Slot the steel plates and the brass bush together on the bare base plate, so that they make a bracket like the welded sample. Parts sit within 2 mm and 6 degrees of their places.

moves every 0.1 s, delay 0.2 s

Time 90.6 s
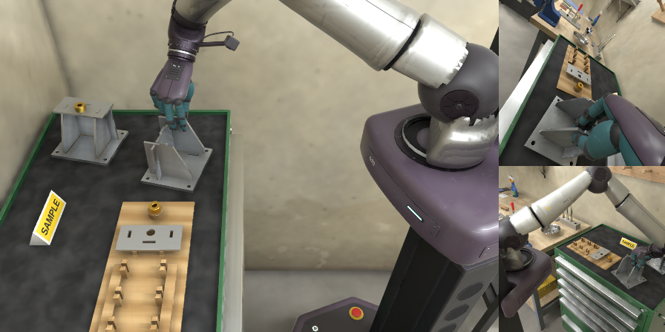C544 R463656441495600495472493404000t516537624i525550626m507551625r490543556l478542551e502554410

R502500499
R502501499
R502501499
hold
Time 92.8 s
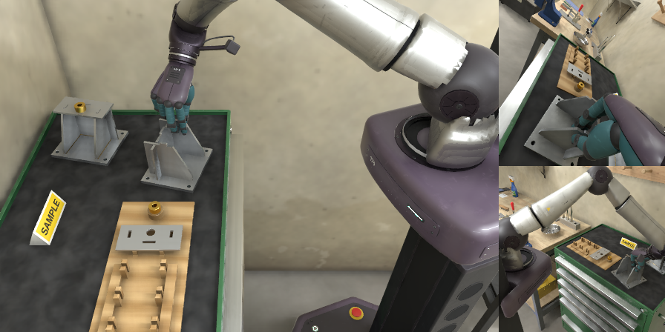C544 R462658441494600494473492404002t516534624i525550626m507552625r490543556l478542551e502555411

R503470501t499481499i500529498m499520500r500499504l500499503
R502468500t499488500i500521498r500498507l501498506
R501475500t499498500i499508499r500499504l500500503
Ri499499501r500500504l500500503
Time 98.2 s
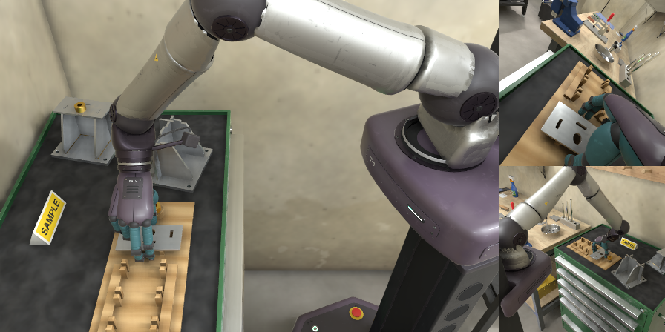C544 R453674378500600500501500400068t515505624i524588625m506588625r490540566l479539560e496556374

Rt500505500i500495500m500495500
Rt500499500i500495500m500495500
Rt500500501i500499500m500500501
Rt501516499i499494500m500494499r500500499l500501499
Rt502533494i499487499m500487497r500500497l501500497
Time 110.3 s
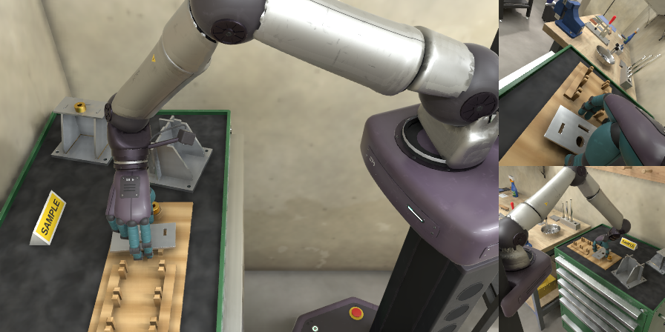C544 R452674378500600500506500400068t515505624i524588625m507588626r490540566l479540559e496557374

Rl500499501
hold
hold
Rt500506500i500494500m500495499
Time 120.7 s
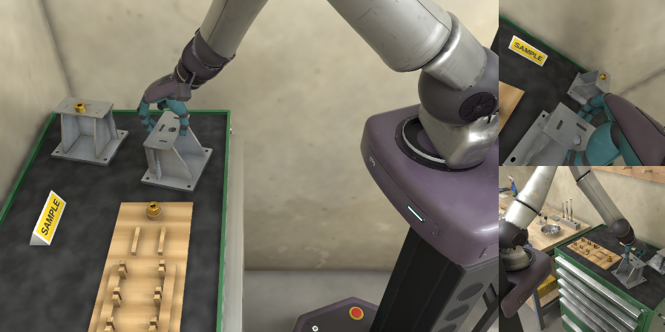C544 R457652432500600504403499524054t514512624i524581626m506581626r490543556l478542551e510534376

R502499501
hold
Rt502510499
hold
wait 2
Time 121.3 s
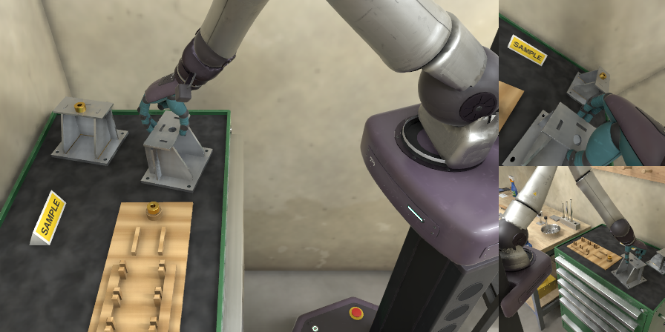C544 R457652433500600504403499525054t515512624i524581626m506581626r490543556l478542551e510534376

R501499500
hold
R501500500
hold
R501501500
hold
Rt500510499m501495499
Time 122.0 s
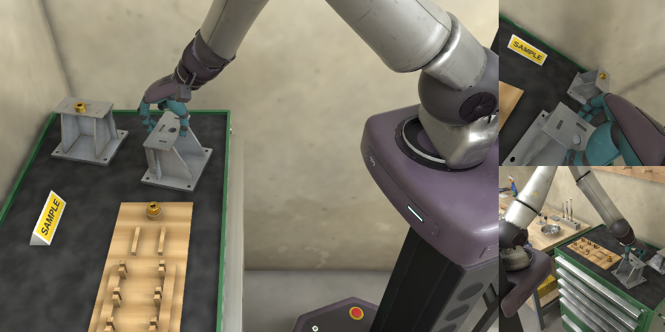C544 R457652433500600504403499525054t515512624i524581626m506581626r490543556l478542551e510534376

hold
hold
R501499499
R500500499501500500500
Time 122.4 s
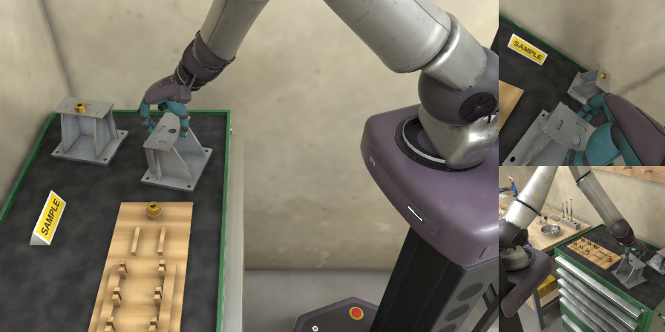C544 R457653433500600504403499525054t515512624i524581626m507581626r490543556l478542551e510534376

hold
R501501500502500500500
R501501500502500500500
R501501500
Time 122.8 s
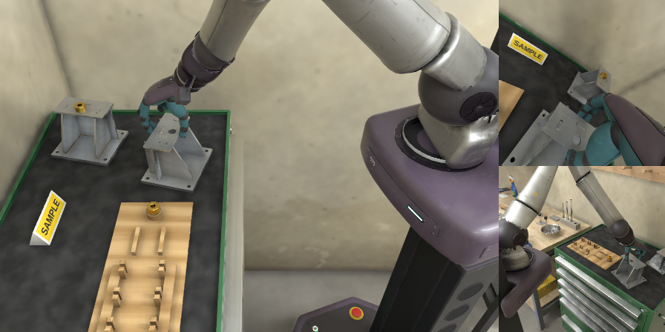C544 R457653433500600505403499525054t515512624i524581626m507581626r490543556l478542551e510535376

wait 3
Rt500505500i500497500m500498500
Rt500501500i500500501m500500501
R501498500t500498500i500502500m500502500
R501496500t500496500i500504500m500504500
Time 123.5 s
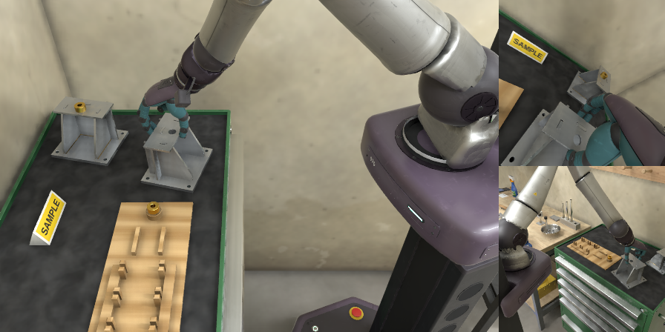C544 R457654433500600506403498525056t515511624i524582626m507582626r490543556l478542551e509535375

R502490500t500493500i500507499m500508499r500499502l500499501
R502484500m500506500r500500504l501498505
R502481499498498500500t500497500r500499504l500498503
R501481498496497500500m499500500r500498506l501498506
Rr500498505
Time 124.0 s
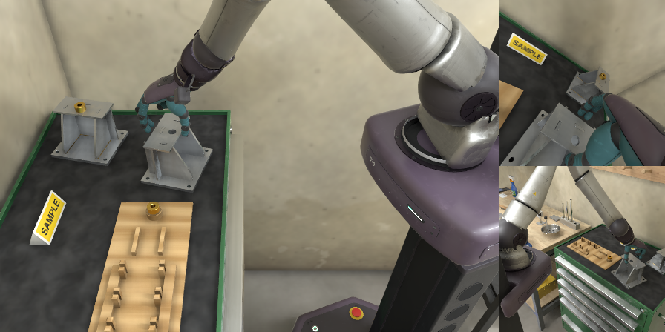C544 R457651433500600506403498525068t515505624i524588626m507588626r490542558l478541552e511533375

R500492499r500499505l501499504
Rr500500502
Rr500500502l500500501
hold
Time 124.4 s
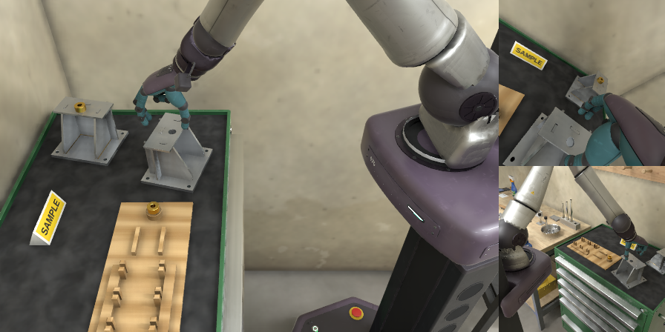C544 R457647432500600503403499522069t515505624i524589625m506589626r490540565l479539559e514529378

hold
R500499491499500500500t500512500i499488500m500488500
R499499481499499500500
R497499467t500511500i500488500m500488500
R496500457499498500500t500503500
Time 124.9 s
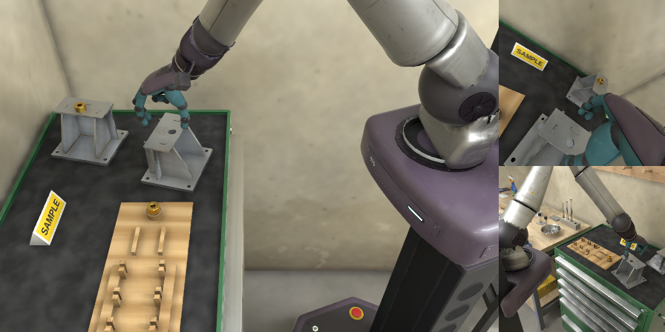C544 R456647431500600502403499522058t515510625i524583626m506583626r490540566l479539559e515529377

R496502451499497500500t500502500i500496500m500496500
R497505448t500503500
R497510448499496500500t500504500e503503472
R497516448499496500500t501504499i500497499m500497499r500500499
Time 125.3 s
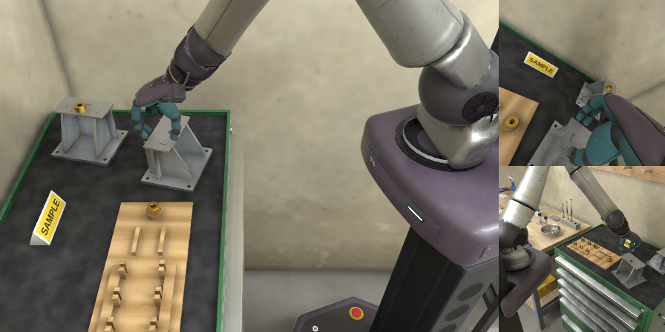C544 R455647418500600501402500520042t515517625i524574625m506574626r490540566l479539559e518527371

R498524453t500501500i500499500m500500499r499500500
R498529459499497500500t500501500
R500534470m500501500
R501537480e481535471
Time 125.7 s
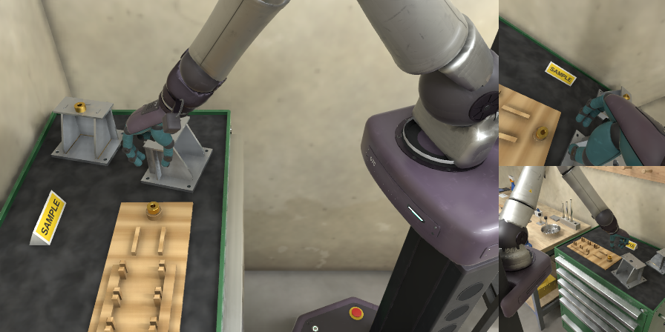C544 R453651404500600501401500517036t515521624i524572625m506572625r490540566l479539559e517529363

R501533489r501500500
R501527495
R501516498
hold
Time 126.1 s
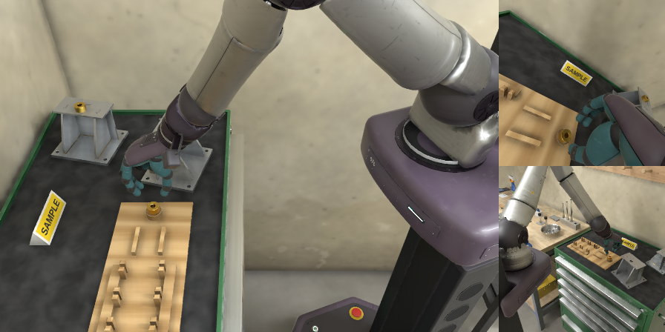C544 R453662396500600500401500515037t515521624i524573625m506573625r490540566l479539559e512539355

R501503501
hold
hold
hold
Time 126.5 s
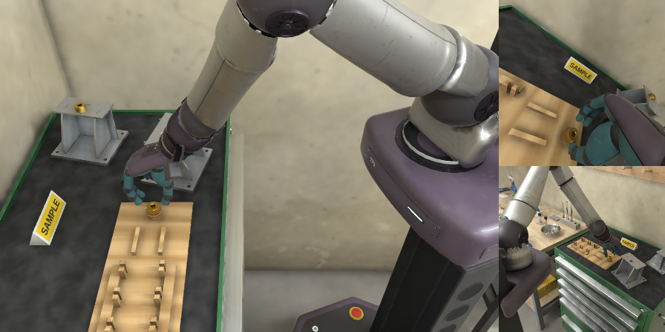C544 R453666395500600500401500515037t515521624i524573625m506573625r490540566l479539559e509543352

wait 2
R500504500
R500509500
R500513499
R500513499
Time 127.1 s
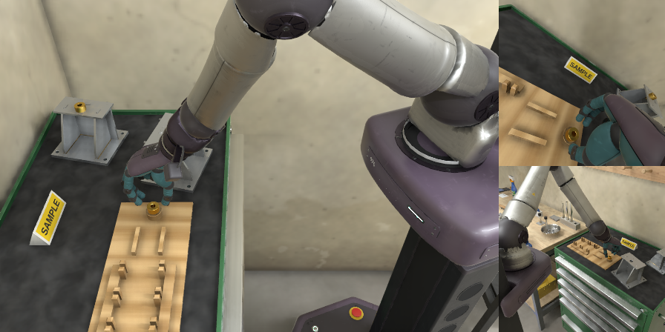C544 R453667395500600500401500515037t515521624i524573625m506573625r490540566l479539559e509543352

R500511499
R500508500
hold
hold
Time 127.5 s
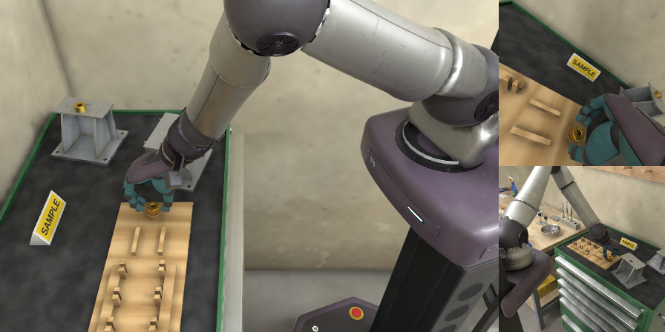C544 R452671395500600500401500515037t515521624i524573625m506573625r490540566l479539559e507548351

hold
hold
Rt500506500i500494500m500495500
Rt500512500i500488500m500489500
Rt500512500i500488500m500489500
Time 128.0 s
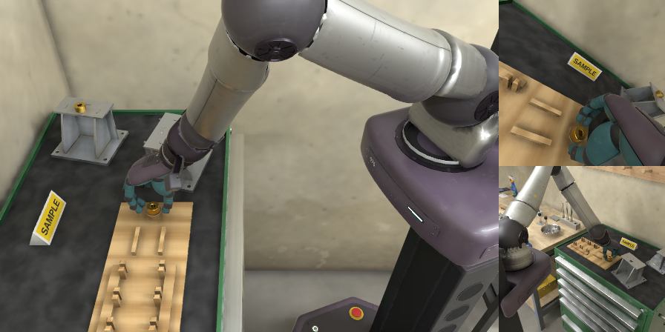C544 R452672395500600500401500515035t515522624i524571625m506572625r490540566l479539559e507548351

Rt500503500i500499500m500498500
Rt500503498i500500499m500500499r500500499l500500499
Rt501508497i499498498m500498498r500500497l500500497
Ri499496499l501500497
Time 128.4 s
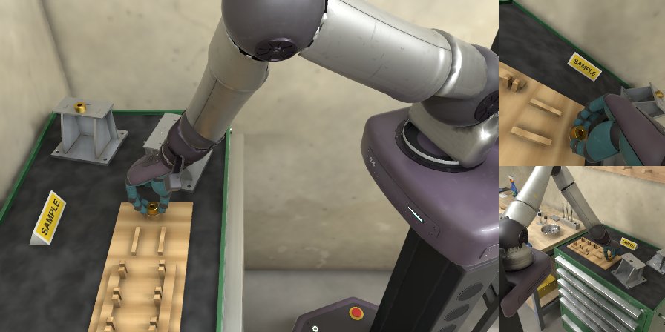C544 R452672395500600500401500515020t515529625i524564625m506565625r490540566l479539559e507548351

Rt501508498i499496499m500496499r500500497
Rr500500497l501501497
Ri500496499
Rr500500497
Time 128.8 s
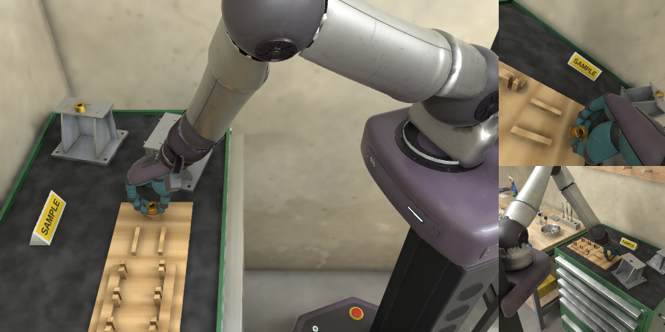C544 R452672395500600500401500515018t515531624i523563625m506565625r490540563l479539556e507548351

Rt500508498r500500497l500500498
hold
Rr499501497l500501498
hold
R501500501
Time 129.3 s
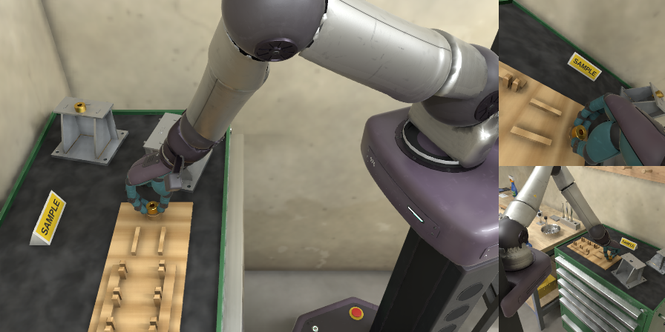C544 R452672395500600500401500515018t515531624i524562625m506565625r491540559l479540553e507548351

Rt501508498m500495498r500501499l500501499
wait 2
R501498501r500502499
R501496502
R501493501
R501490501
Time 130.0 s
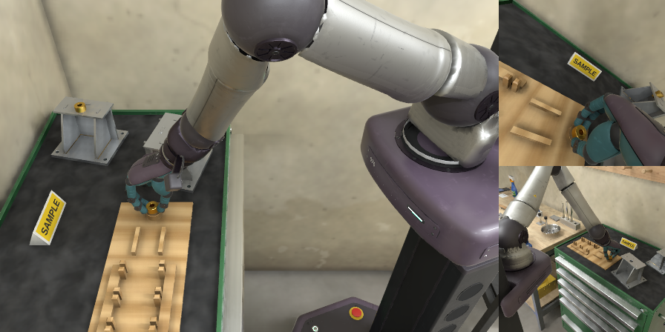C544 R452672395500600500401500515017t515531624i524562625m506564625r490543556l479542551e507548351

R501488501e506490501
R501486501
R501484501
R502484500
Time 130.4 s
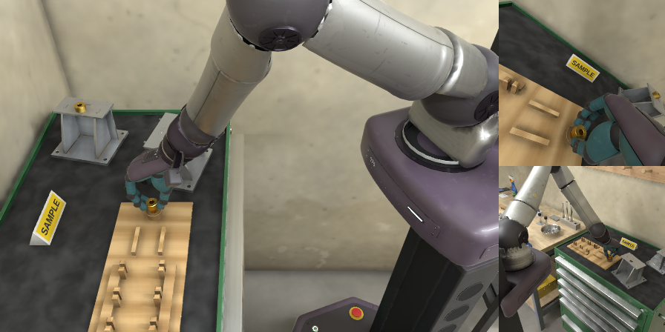C544 R453669395500600500401500515017t515531624i524562625m506564624r490543556l479542551e508546352

R501488500
R502493500
hold
hold
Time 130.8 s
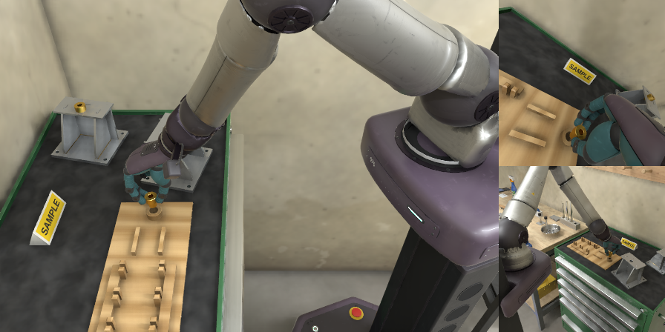C544 R453665395500600500401500515017t515531624i524562625m506564624r490543556l479542551e510541353

R501499501
hold
R501498501
R501491502
R501482504
R501471508
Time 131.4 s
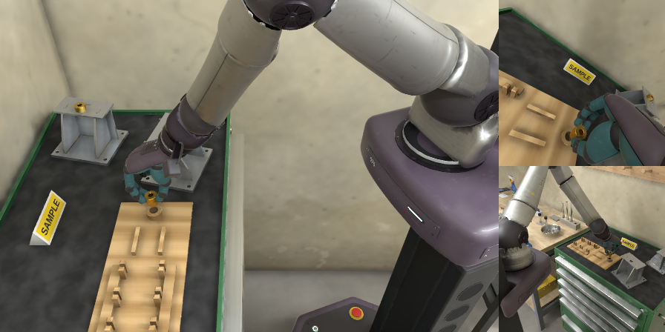C544 R453664395500600500401500515017t515531624i524562625m506564624r490543556l479542551e511540353

R502464513e519468523
R502461520
R503462526
R504467534
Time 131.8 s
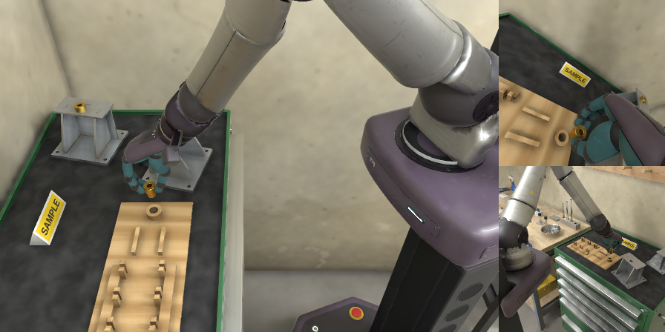C544 R453656397500600500401500515017t515531624i524562625m506564624r490543556l479542551e516532359

R505473540
R507482544
R509489546
R511495546
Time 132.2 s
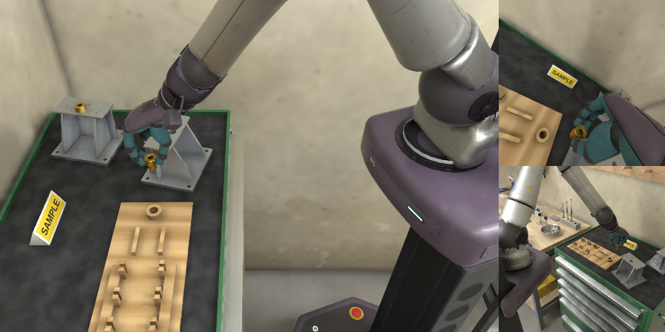C544 R454646407500600500401500515017t515531624i524562625m506564624r490543556l479542551e521525370

R512498545e492505520
R511501542
R510504537
R508505529
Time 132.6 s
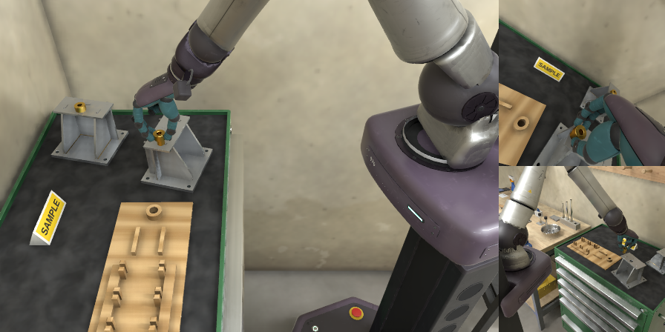C544 R457644420500600500401500515017t515531624i524562625m506564624r490543556l479542551e520525375

R506506522
R505505513
hold
hold
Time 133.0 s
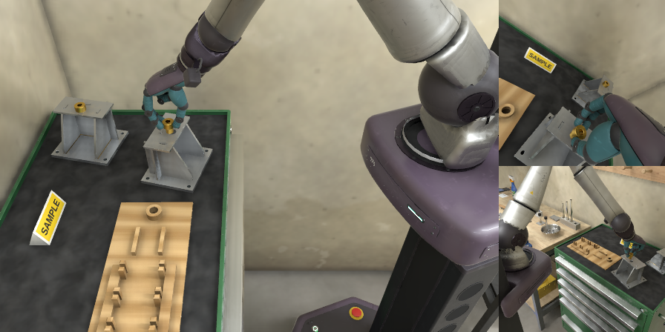C544 R459646430500600500401500515017t515531624i524562625m506564624r490543556l479542551e516528381

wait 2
R501499500
hold
R501500500
R501501500500500501500
R501503500500500502500
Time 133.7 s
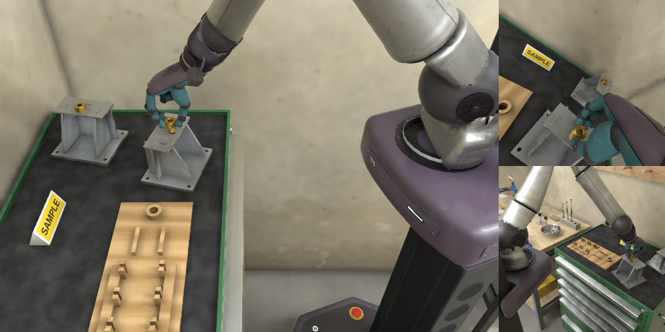C544 R460647432500600500401500515017t515531624i524562625m506564624r490543556l479542551e516528381

R502503500
R502503500500500502500
R502503501
hold
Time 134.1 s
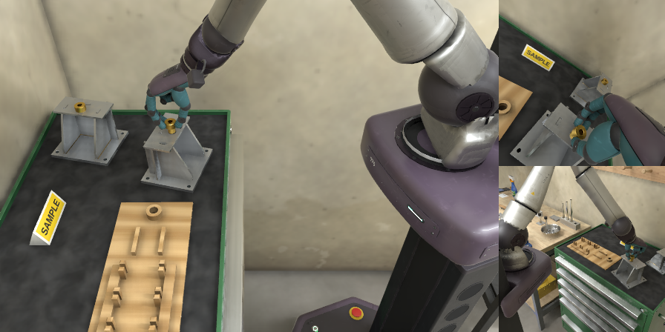C544 R460648432498600500401498515017t515531624i524562625m506564624r490543556l479542551e515529382

hold
hold
hold
R502500500
R502502500
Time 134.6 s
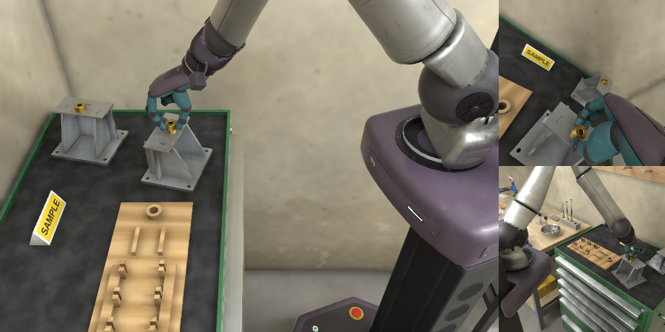C544 R460648432498600500401498515017t515531624i524562625m506564624r490543556l479542551e514529382

R502504500
R501505500
R501505500
R501504500
R502503500
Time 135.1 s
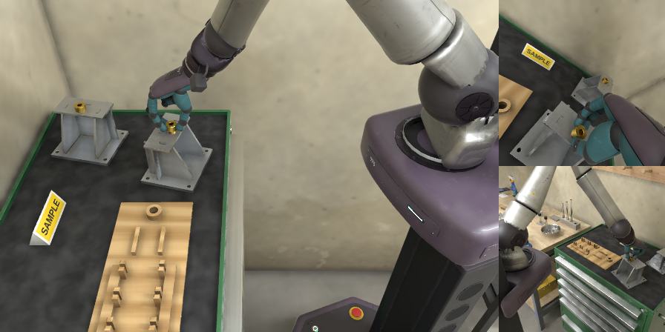C544 R460650432498600500401498515017t515531624i524562625m506564624r490543556l479542551e513530382

R502503500
hold
hold
hold
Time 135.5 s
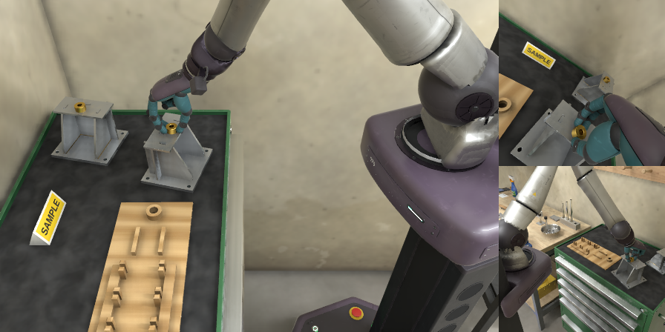C544 R460651432498600500401498515017t515531624i524562625m506564624r490543556l479542551e513531382

Rt500506499m500497499
Rt500502500i500499500m500499500
Rt500499500i500501500m500501500
Rt500497500i500503500m500503500
Rt500495500i500506500m500505500
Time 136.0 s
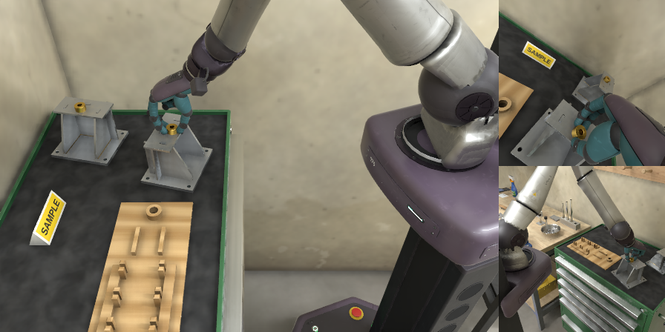C544 R460651432497600500401497515018t515531624i524562625m506564625r490543556l479542551e513531382

Rt500484500i501518500m500517500r500498504l500500503
Ri500520500m500514500r500499503l500499503
Ri499519499r500498507l501498506
Ri499516500m500507501r500499504l500499504
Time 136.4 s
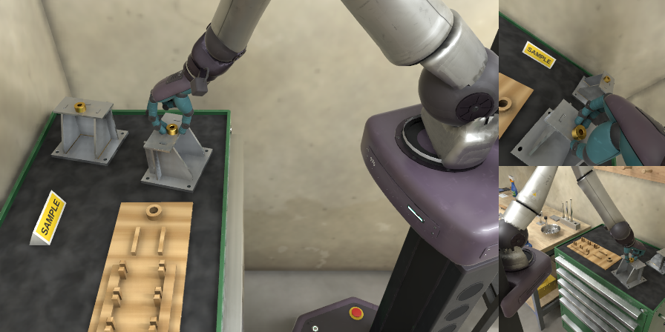C544 R460651432498600500401498515030t515524624i524569625m506570625r490543557l479542551e513531382

Ri500501500m500501500r500500504
R501499500i500494501m500500501r500500502l500500502
R501498500r500500502
R501496500
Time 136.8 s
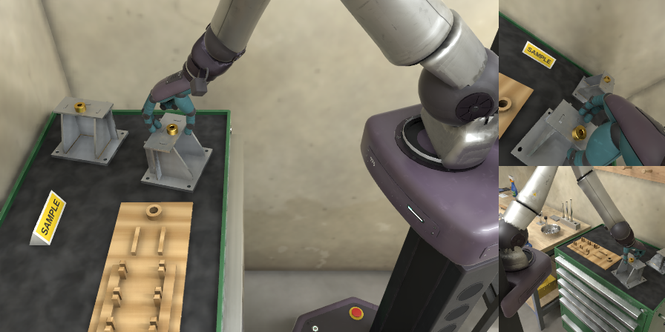C544 R460651432498600500401498515055t515513624i523586625m506581625r490541563l478540557e513531382

R501491500r500500502l500500501
R501485500r500499501
R502476500r500499501l500499501
R504468500
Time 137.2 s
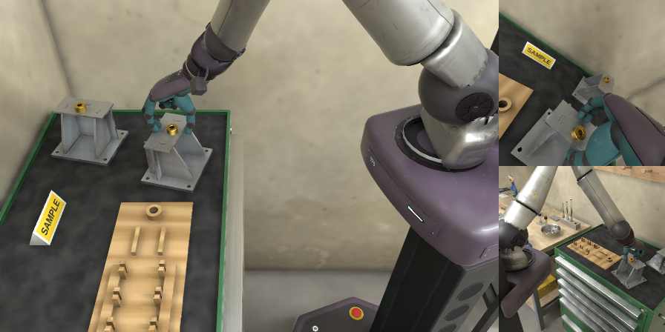C544 R460650432498600500401498515052t515513624i523581625m506580626r490541565l479540558e513530382

R505460500
R506457500
R506461500
R505468499
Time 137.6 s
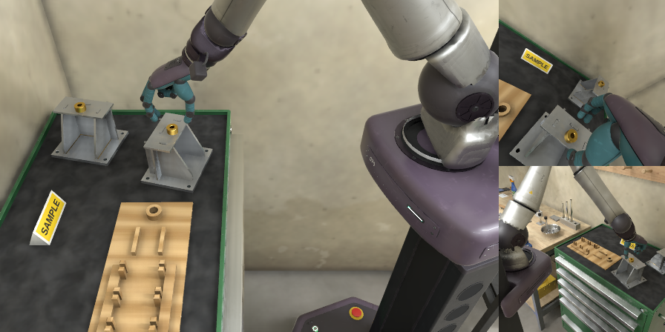C544 R461640432497600500401497515052t515513624i523581625m506580626r490540566l479539559e522522381

R503480499
hold
hold
hold
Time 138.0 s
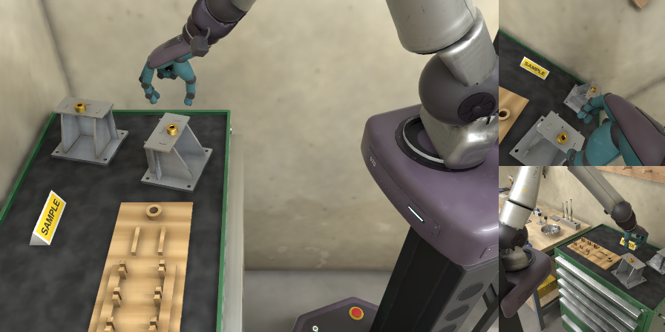C544 R462631431497600500401497515052t515513624i523581625m506580626r490540566l479539559e527519380

hold
R502499500
hold
hold
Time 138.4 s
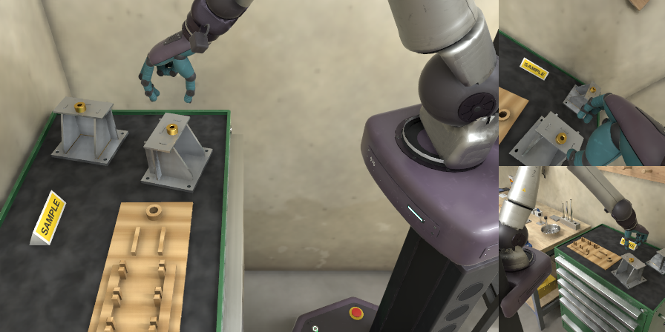C544 R462630431498600500401498515052t515513624i523581625m506580626r490540566l479539559e528518380

hold
hold
hold
hold
